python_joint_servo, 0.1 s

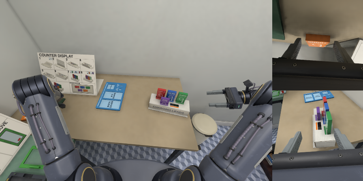R joints 25 37 -36 73 -123 -109 -137, 451 -396 983, 23 89 -40, 97 -25 0, 76. L joints 18 48 -29 79 -69 46 -59, 423 665 824, -19 76 -62, -97 -24 0, 75. Torso joints 454. Base. Head 2 47. Camera 53 2 1467, 68 2 -73, 3 -100 0
right.servo_j([0.429, 0.642, -0.621, 1.275, -2.153, -1.894, -2.384])
right.gripper.move(0.076)
left.servo_j([0.322, 0.846, -0.501, 1.384, -1.205, 0.809, -1.028])
left.gripper.move(0.075)
torso.move(0.454)
base.move(0.000, 0.000, 0.000)
head.move(0.030, 0.822)

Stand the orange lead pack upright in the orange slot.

left.servo_j([0.335, 0.861, -0.503, 1.372, -1.208, 0.796, -1.026])
